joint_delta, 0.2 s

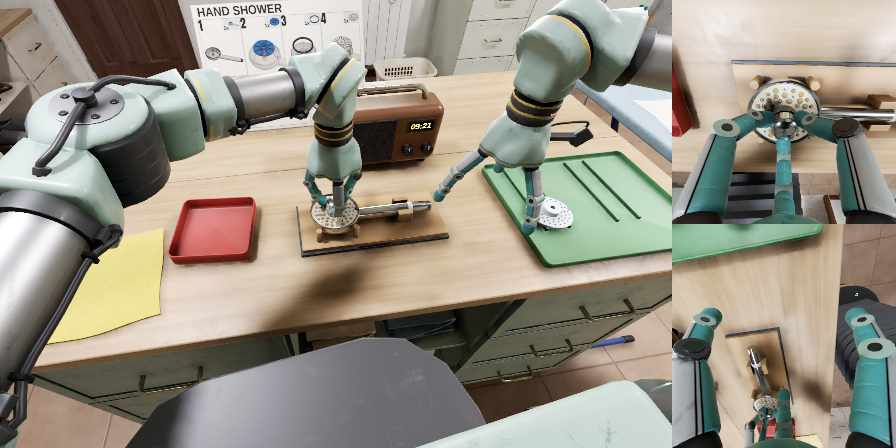R joints 113 69 -108 116 -117 109 56, 411 -372 141, 0 -1 -100, -71 71 -1, 142, tips 0 -82 147, 71 41 147, -71 41 147. L joints 94 -10 -99 60 -112 100 -26, 519 -132 77, -1 0 -100, 42 -91 0, 24, tips 0 21 146, 17 -10 146, -16 -10 146. Torso joints 362. Base. Head -15 50. Camera 100 -23 532, 62 -16 -77, -26 -97 0

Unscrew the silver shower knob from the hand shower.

L487501526498465523863485t500488495i484509492m514509492 E500500
